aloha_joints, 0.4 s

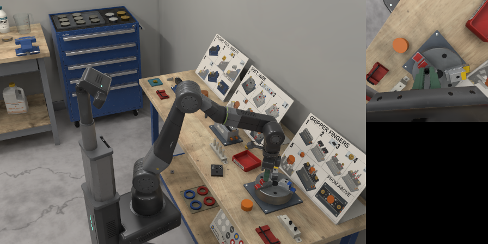R joints 30 31 74 0 75 20, 473 -316 1019, 0 0 -100, 77 63 0, 12. Torso joints 405. Base. Camera -543 -1204 2168, 46 69 -56, 84 -54 1
[0.529, 0.536, 1.284, 0.003, 1.318, 0.357, 0.11, 0.405, 0.000, 0.000, 0.000]

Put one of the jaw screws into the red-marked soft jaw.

[0.525, 0.539, 1.281, -0.001, 1.325, 1.342, 0.00, 0.405, 0.000, 0.000, 0.000]
